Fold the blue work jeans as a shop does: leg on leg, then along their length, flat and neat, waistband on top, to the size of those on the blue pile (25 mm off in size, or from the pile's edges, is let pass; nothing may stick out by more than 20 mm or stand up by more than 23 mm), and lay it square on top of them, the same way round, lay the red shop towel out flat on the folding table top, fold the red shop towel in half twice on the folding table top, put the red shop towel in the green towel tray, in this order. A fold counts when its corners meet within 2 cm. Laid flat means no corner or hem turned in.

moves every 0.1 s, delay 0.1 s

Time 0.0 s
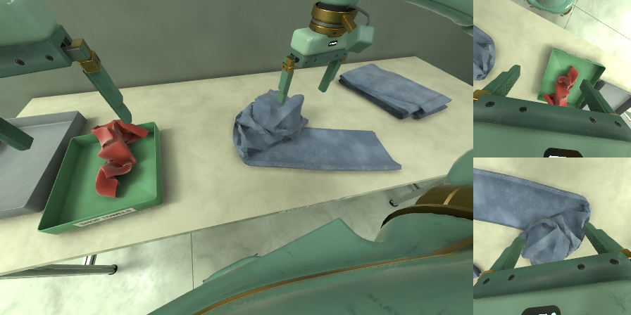C554 R542556339499600500408499461110e608517313 L447538289499600502408500461110e396488240 E477555

hold
R500500499 E490494
E465478
L500499499 E432457
E402438
E387429
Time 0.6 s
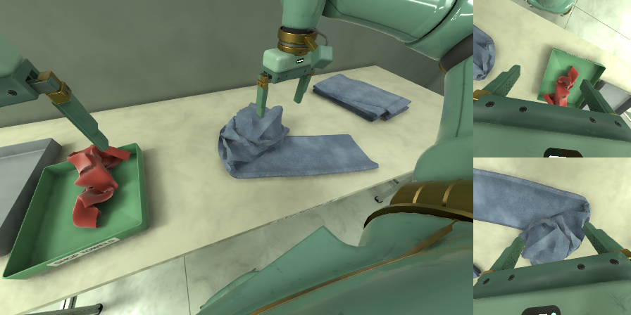C546 R517559343499600500419499441110e588520332 L436541273499600502419500442110e397490213 E464547

R500499500 E391432
E414446
E448467
hold
hold
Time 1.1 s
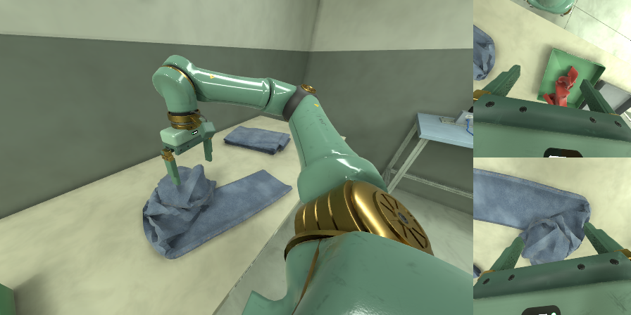C531 R470564336500600499450499413110e539525356 L424546239498600501450500413110e414496169 E440532

hold
hold
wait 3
B500497499
B499491498
B499486497
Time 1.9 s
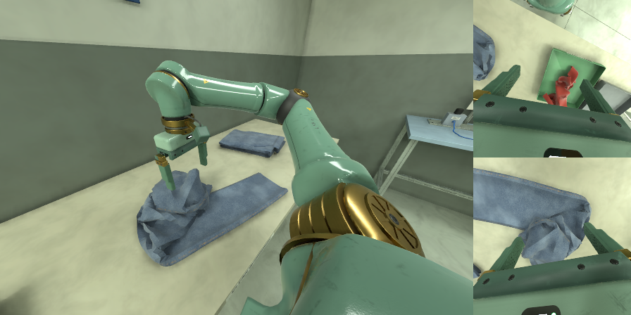C530 R469564336500600500451499413110e538525357 L424546238498600501451500413110e415496169 E440531

B499480496
B499475496
B498470495
B498466493
B498461492
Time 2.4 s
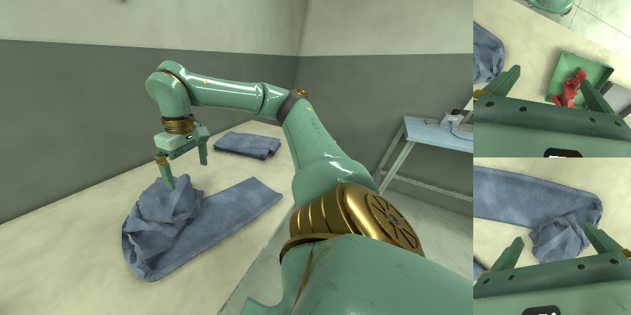C531 R469564336500600499451499413110e539525358 L424546238498600501451500413110e416496170 E440531

B497457492
L501500501 B497453491
B497450490
B496447490
B496445489
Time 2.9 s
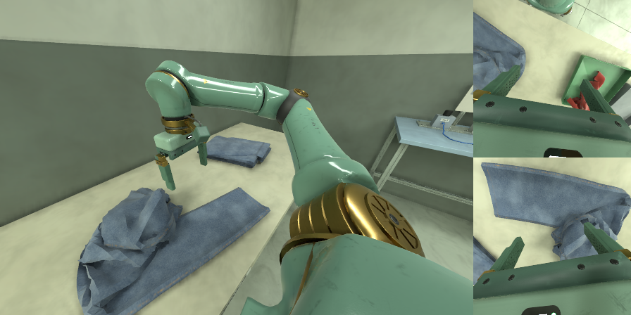C531 R469564336500600499451499413110e540525358 L424546238498600501451500413110e416496171 E440531

B496442489
B496440489
B496439488
B496441488
B496440488
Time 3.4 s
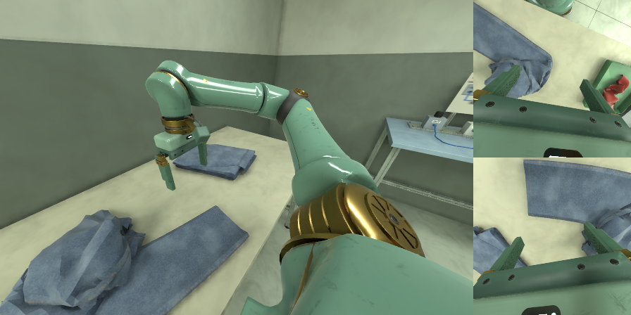C531 R469564336500600499451499413110e540525358 L424546238498600501451500413110e416496171 E440531

B496441488
B496442489
B497442489
B497445489
B496448490
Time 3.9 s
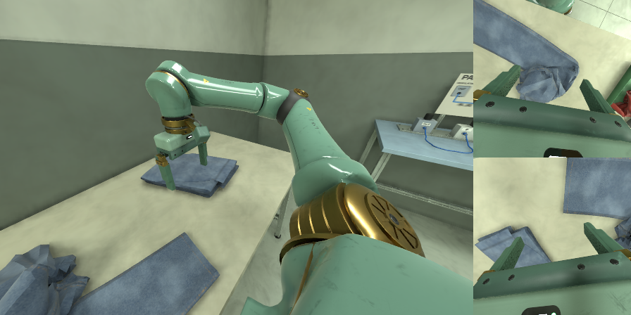C531 R469564336500600499451499413110e539525358 L424546238498600501451500413110e416496171 E440531

B497451491
B497455491
B497459492
B498463493
B498467494
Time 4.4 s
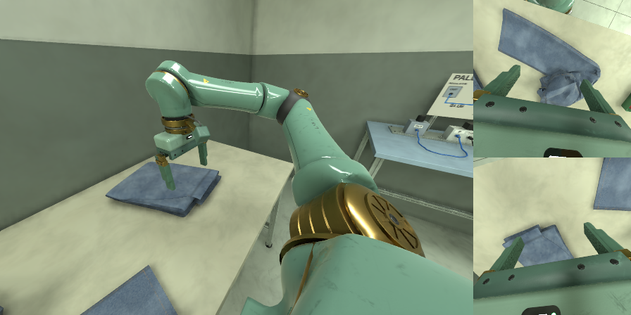C531 R469564336500600499451499413110e539525357 L424546238498600501451500413110e415496170 E440531

B498472494
B499477495
B499483497
B499488498
B500494499
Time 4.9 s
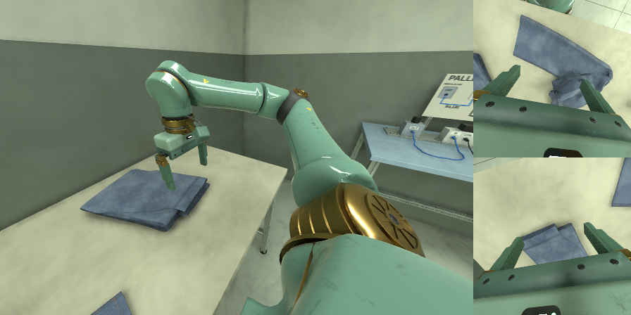C531 R469564336500600499451499413110e538525356 L424546238498600501451500413110e415496168 E440531

hold
hold
hold
hold
hold
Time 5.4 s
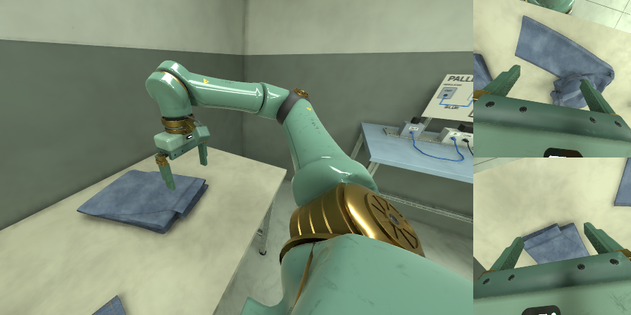C531 R469564336500600499451499413110e537525356 L424546238498600501451500413110e415496168 E440531

hold
E501501
E517505
E545513
E580522
E611531
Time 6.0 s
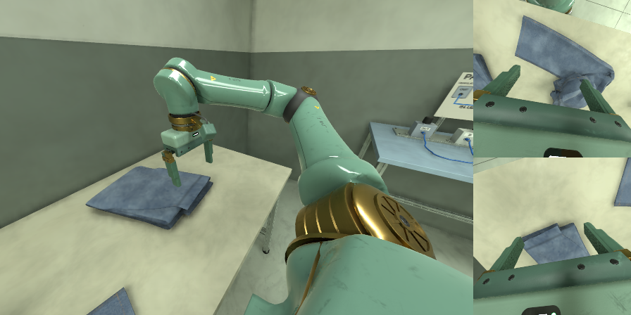C532 R480564339500600499443499418110e550525352 L426546246498600501442500418110e409495177 E446533

E630536
E634537
E621534
E594526
E558516
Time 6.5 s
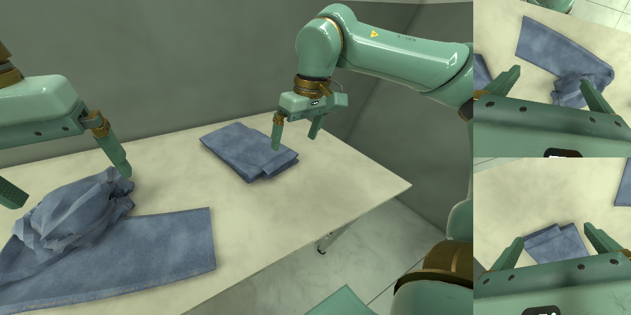C543 R552560332499600500405499470110e615521300 L452542291499600502404500470110e397491247 E483544

hold
hold
hold
hold
hold
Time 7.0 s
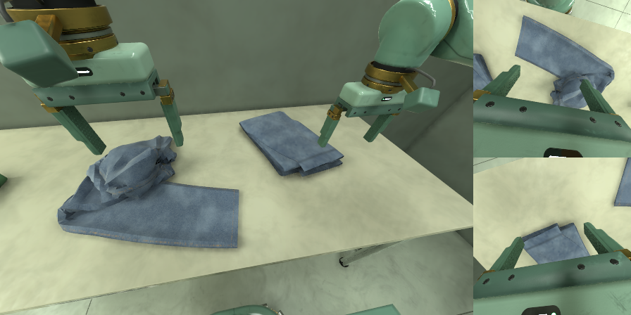C545 R566559324499600500401499484110e624520283 L462541299500600502401500485110e401491263 E491546

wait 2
B500506500
B501518500
B502530501
B503541502
B503550502
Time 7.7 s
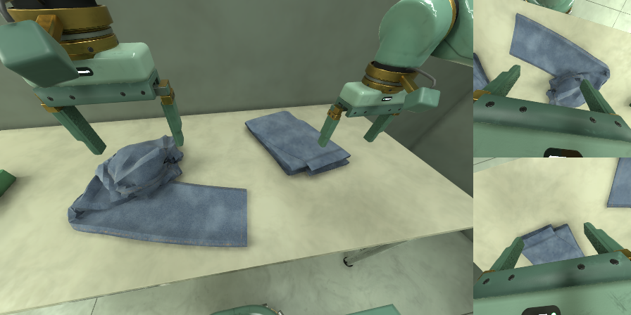C545 R566559324499600500401499484110e624520283 L462541299499600502401500485110e401491263 E491546

B503557501
B503561501
B504563502
B504561502
B503556502
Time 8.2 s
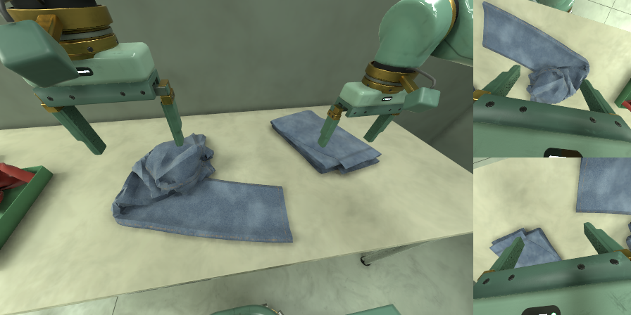C545 R566559324499600500401499484110e624520283 L462541299500600502401500485110e401491263 E491546

B502549502
B502540501
B502529501
B501516501
hold
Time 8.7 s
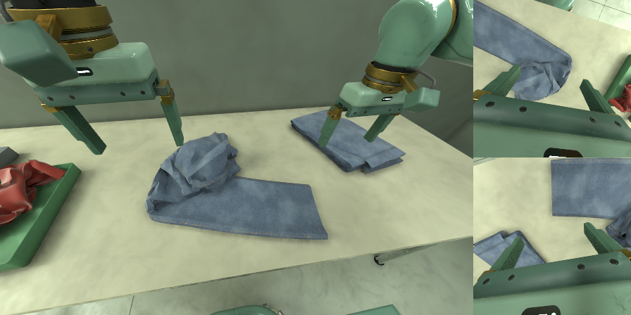C545 R566559324500600500401500484110e625520283 L462541299500600502401500485110e401491263 E491546

hold
hold
hold
hold
hold
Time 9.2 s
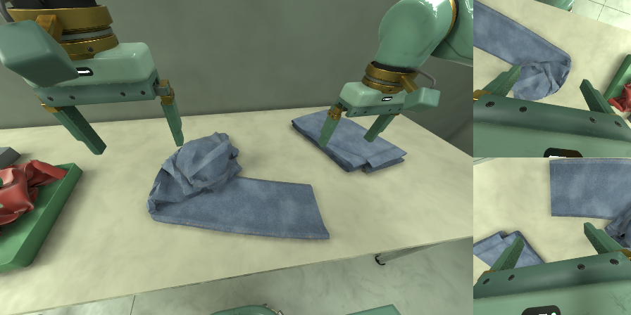C545 R566559324499600500401499484110e624520283 L462541299500600502401500485110e401491263 E491546

hold
hold
L500500502501500500500
L500500505502500499500
L501500509504501499500
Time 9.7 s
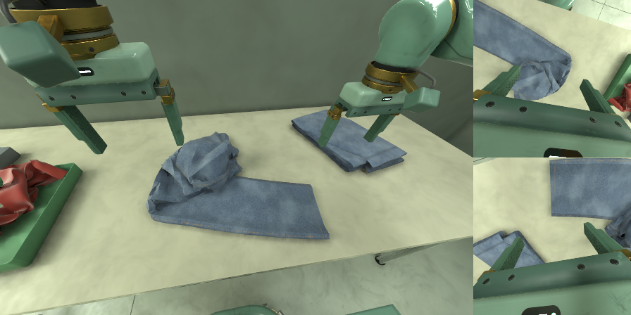C545 R566559324499600500401499484110e624520283 L462541300500600504401501485110e401491263 E491546

L501500514506501499500e500501500
L501500518508502499500
L502500522510503498500e499501501
L502499527512503498500
L501497530514504498500e499502502
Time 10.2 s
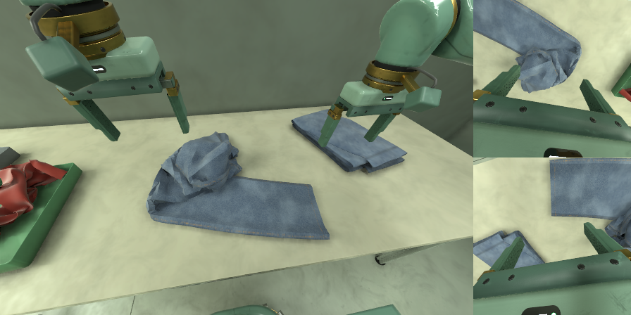C545 R566559324499600500401499484110e624520283 L463542311503598519401505489110e400492264 E491546

L501496534516505499500
L501493539518506499500e499503502
L501490541520507499500
L501486543522508500500e498504502
L501483545524509502500e499503502
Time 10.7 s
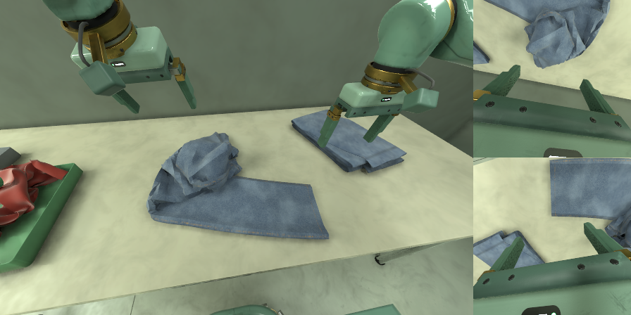C545 R566560324499600500401499484110e624520283 L463538331508587548400507503110e400494266 E491546

L502480546526511503500e499504502
L502476546527512505500e498506503
L501472545528514507500e498507504
L503467541529515509500e498507504
L505465537530516512500e497507504
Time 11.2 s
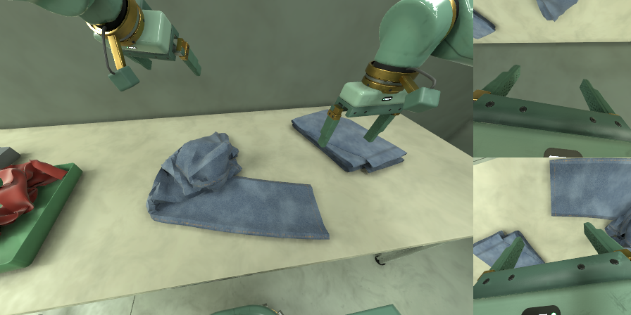C545 R566559324499600500401499484110e624520283 L464524355515557581404489526110e400497268 E491546

L507464532531516515500e498507504
L509463527532517517500e497508503
L511465522532518520500e497509504
L513467516532518523500
L516471508531518525500e497509504
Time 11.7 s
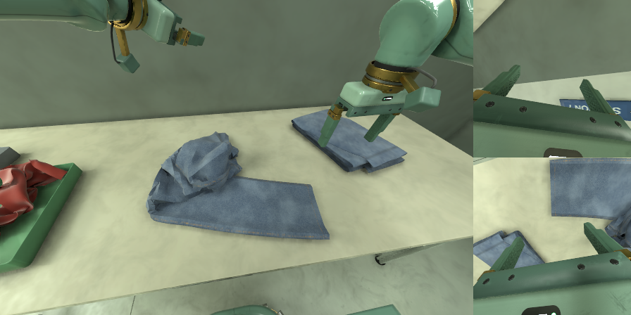C545 R566559324499600500401499484110e624520283 L470505369531515594427441534110e399501270 E491546

L518477503531518527500
L520484499530518530500e497508503
L520492495529517532500
L520500491529516534500
L518510490527516535500
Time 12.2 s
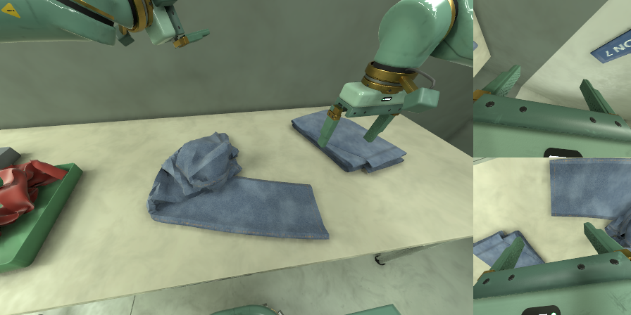C545 R566559324499600500401499484110e624520283 L481498367558494581482402506110e398505272 E491546

L515518491525515535500
L513526490524515536500
L509531490522514536500
L503535492520513536500e499505502
L498538493518513537500
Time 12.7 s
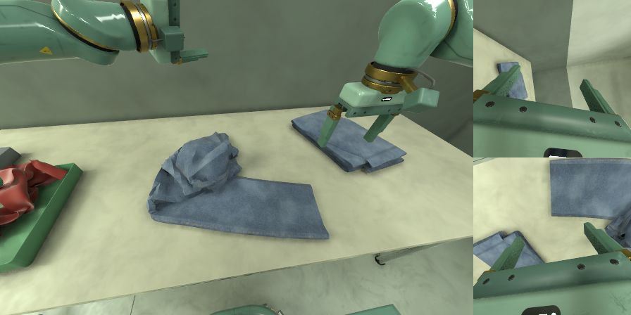C545 R566559324499600500401499484110e624520283 L488513362577510563541417463110e397508274 E491546

L491540494515513537500e498505501
L484538494511512536500e497504500
L477536495508511534500e497503499
L473529495505509531500e497501498
L470526495502507528500e497501498
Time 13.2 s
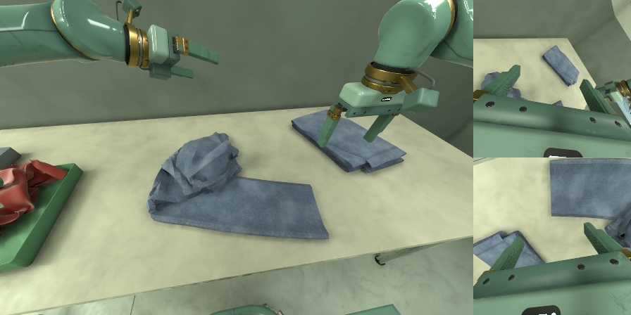C545 R566559324499600500401499484110e624520283 L479534359571548552570464438110e396511273 E491546

L469518495500505525500e498497497
L469515495499504522500e498498497
L471510495498503518500e499497498
L473509495497502516500e499498498
L475505495497501514500e499498498
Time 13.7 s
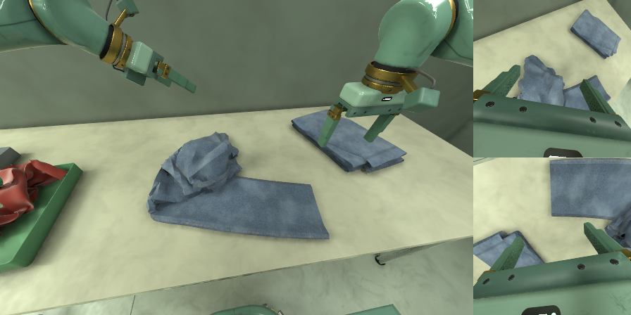C545 R566559324499600500401499484110e624520283 L463543356551572546574490433110e394510272 E491546

L478504495497501512500
L481502496497500510500e500498499
L485502496498500508500
L488502496498500505500
L492500497499500503500
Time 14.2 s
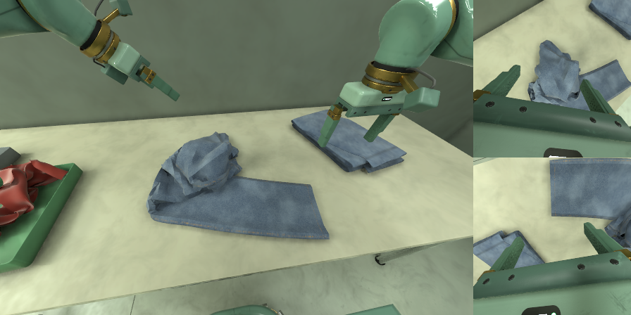C545 R566559324499600500401499484110e624520283 L453545354539582542574499433110e393509271 E491546

L496499499499500502500
hold
hold
L500500499
hold
R500499499500502500500
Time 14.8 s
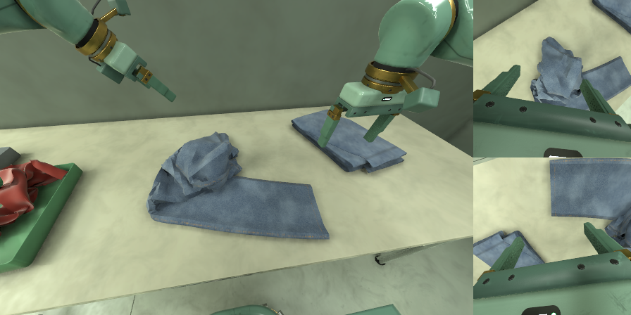C545 R566559324499600500401499484110e624520283 L452545354538583541574500433110e394509270 E491546

R499500498501509502500
R497500497501516503500
R497500497501519504500
R498499498501519504500
R498499499501519504500
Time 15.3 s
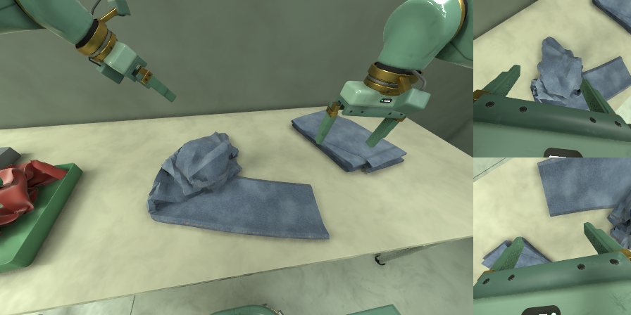C545 R565559323494600502401494511110e626522282 L452545354538583541574500433110e394509270 E491546

R497499499501519504500
R496500498501519504500
R496500498501519504500
R496499499501518504500
R496500499501518504500
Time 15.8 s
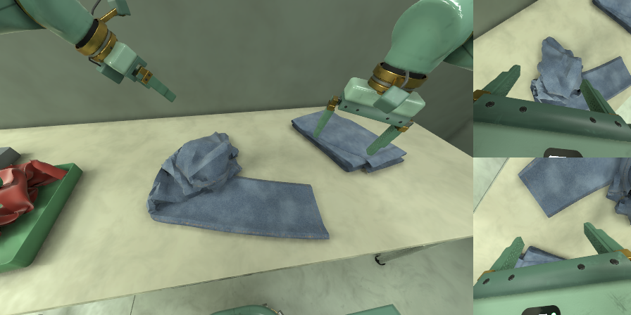C545 R563559323489599507411487544110e627525280 L452545354538583541574500433110e394509270 E491546

R496499499501519504500
R496499499501519504500
R495499499501519504500
R496499499501519503500
R496499500501518503500
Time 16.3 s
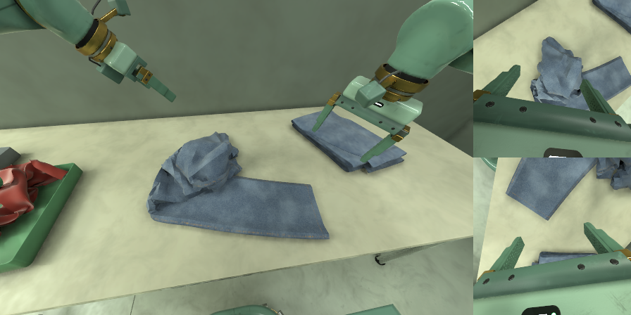C545 R561559323486598513433481572110e628526279 L452545354538583541574500433110e394509270 E491546

R496500500501518504500
R496500499501519504500
R496499499501519504500
R495499500501519504500
R495499500501518504500
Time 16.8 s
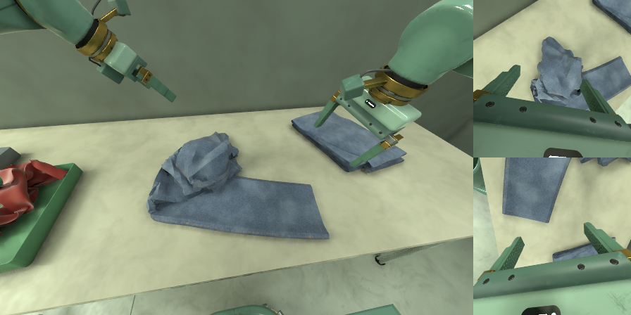C545 R559559323485597520464476590110e628528279 L452545354538583541574500433110e394509270 E491546

R495500500500518506500
R494500500499518507500
R494501500498517508500
R493501501498517508500
R492500501499517508500
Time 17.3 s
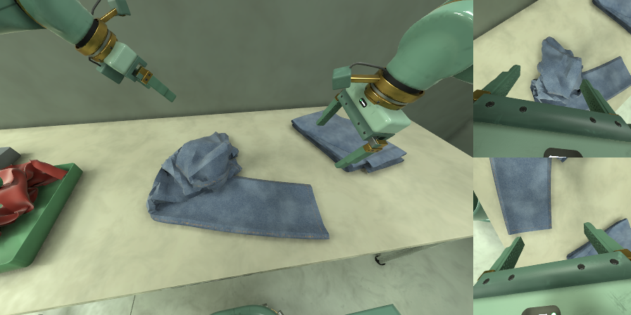C545 R556560323480595524498476597110e628529280 L452545354538583541574500433110e394509270 E491546

R492500501499518508500e500500500
R492501501498518508500
R492501501498517508500
R492502501498517508500
R492503502499517508500
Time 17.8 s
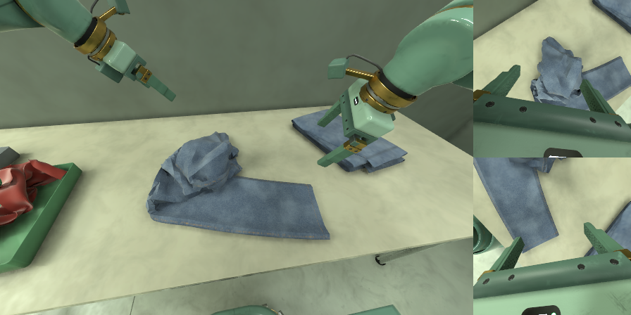C545 R552560323475593528532481593110e628530280 L452544354538583541574500433110e394508270 E491546

R492503502499517508500
R491502502498518508500
R492502502498518507500
R491502502499517507500
R491502502499517508500
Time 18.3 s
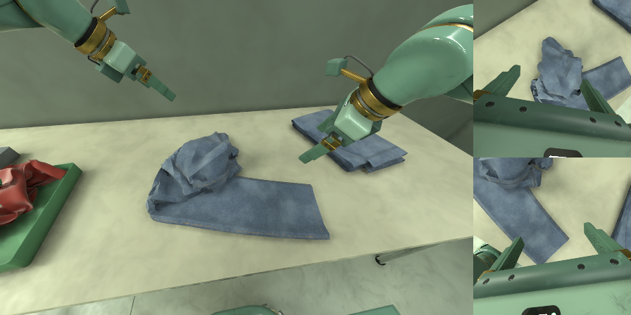C545 R547562325472590534562490577110e627531282 L452544354538583541574500433110e394508270 E491546

R491503502498518508500
R492502502498517508500
R492502502498517508500
R492501501498517508500
R492502500498517509496
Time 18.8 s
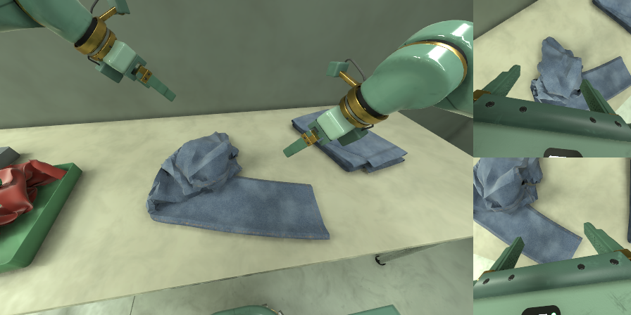C545 R543563326471587539584504553110e625533284 L452544354538583541574500433110e394508270 E491546

R492503500497516510500
R491503501496516511497
R491503501496515511500e498502502
R491503501496515511497
R491504500496515511500
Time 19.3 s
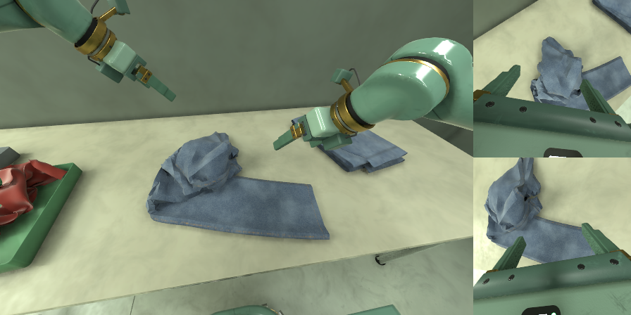C545 R538565326467584543594524526100e624535286 L452544354538583541574500433110e394508270 E491546

R491504500496515511496
R490504502496515511500
R490504502496515511497
R490504501496515511500
R490504501496515511497
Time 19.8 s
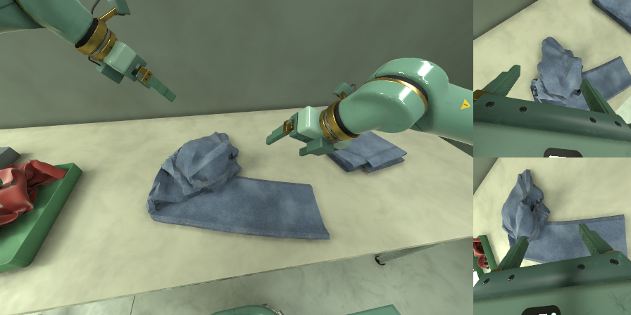C545 R532568327462581546590544497093e622539288 L452544354538583541574500433110e394508270 E491546

R490504501496515512500
R490505501496514512497
R491505501496514511500
R491505501496515511497
R490505501495516511500
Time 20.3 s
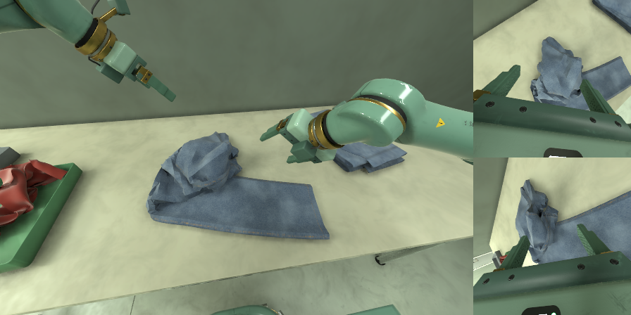C545 R527571328459576551574560470084e620544291 L452544354538583541574500433110e394508270 E491546

R490506501495515511496
R490506501496515511500
R491506500496515511497
R491506500496515511500
R491505501497513510500
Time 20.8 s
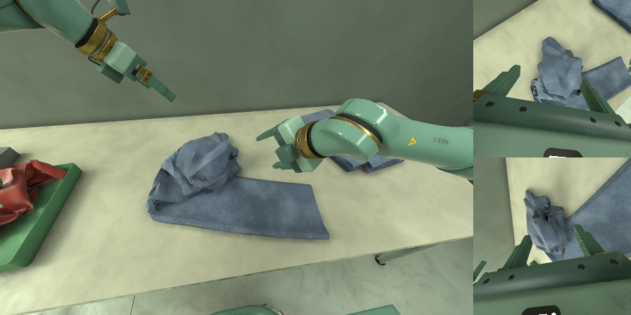C545 R522574328459572556548569446077e615550295 L452544354538583541574500433110e394508270 E491546

R495502501498507506500
R499500500
hold
hold
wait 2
R500499499
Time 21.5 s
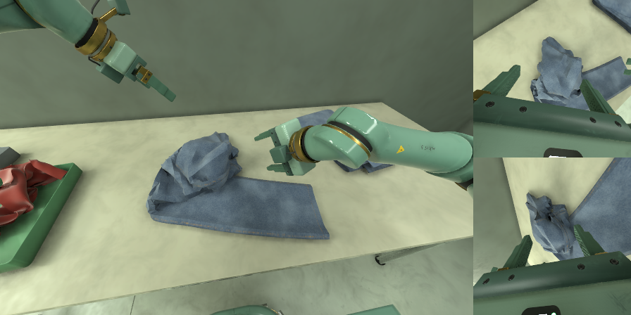C545 R520575329459571557541570442077e614552295 L452544354538583541574500433110e394508270 E491546

R499499499
Re499496502
hold
hold
R489499502
R478500506
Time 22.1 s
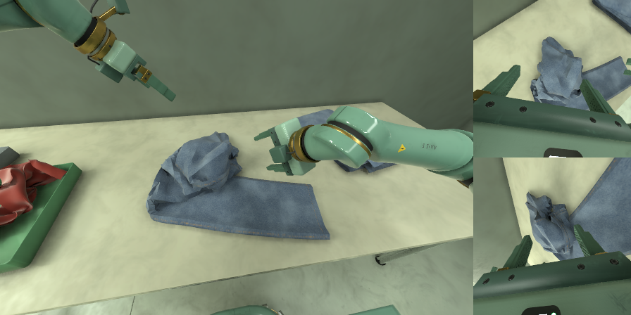C545 R518574329458571557541570442077e612551297 L452544354538583541574500433110e393508270 E491546

R472502509
R472504510
R474505510
R476505511
R478506512e478501510
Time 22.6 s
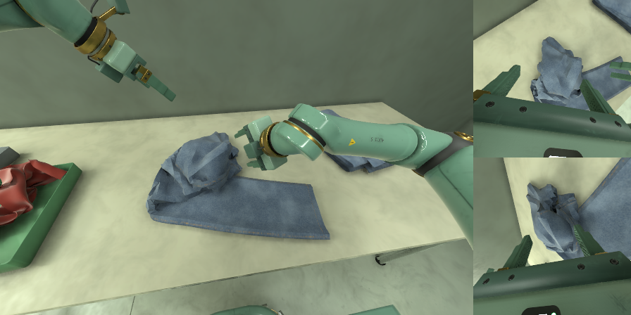C545 R504577334459571557541570442077e598553306 L452544353538583541574500433110e394508270 E491546

R480507513
R481508513e482499507
R482509513
R483511514e484499506
R485515514500501500500
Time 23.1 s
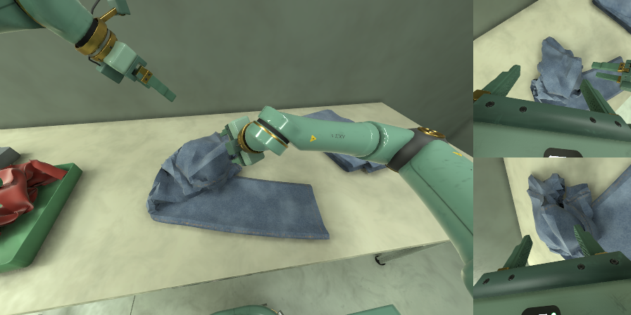C545 R494582342459571557541570442077e588554310 L452544354538583541574500433110e394508270 E491546

R485516514e486502504
R485518514
R487518516e487506502
R489521518
R490521518
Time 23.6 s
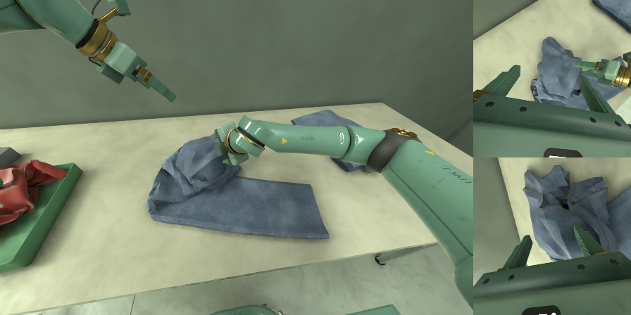C545 R486592351459571557541570442077e580557312 L452545354538583541574500433110e394509270 E491546

R493521514e491510500
R496513508
hold
hold
R501499499500500500478
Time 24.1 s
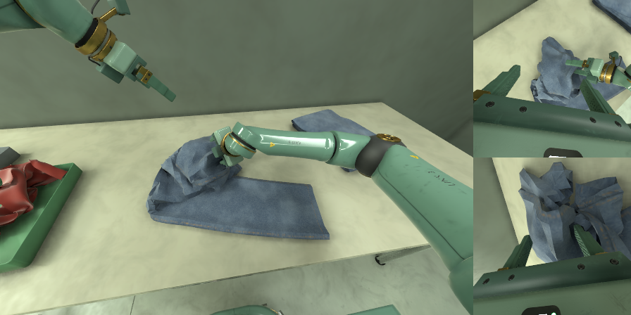C545 R484598355459571557541570442077e578559311 L452544354538583541574500433110e394508270 E491546

hold
R500500500
hold
hold
R500499499500500500478
hold
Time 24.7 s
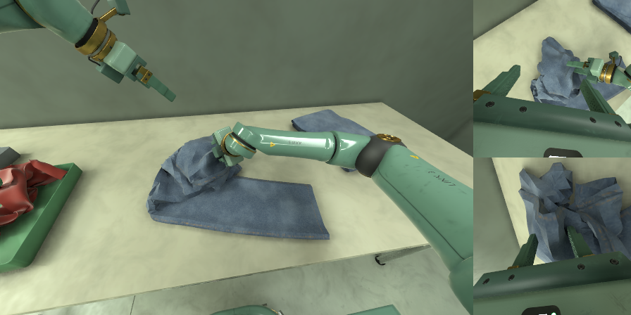C545 R484598355459571557541570442041e578559311 L452544354538583541574500433110e394508270 E491546

hold
hold
R500499500501500500490
R500499500501500500490
R500500499500500500490
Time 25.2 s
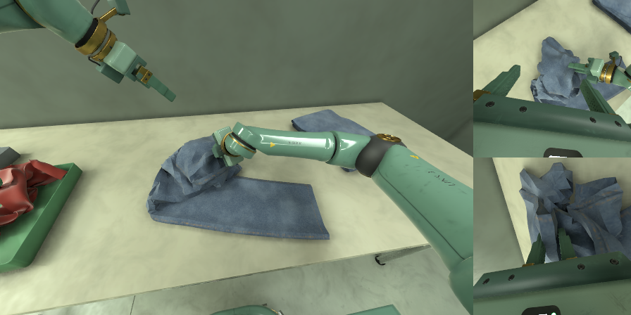C545 R484598355459571557541570442023e578559311 L452544354538583541574500433110e394508270 E491546

R500500499500500500490
R500499500500500500497
R500499500
hold
R500500499500500500494
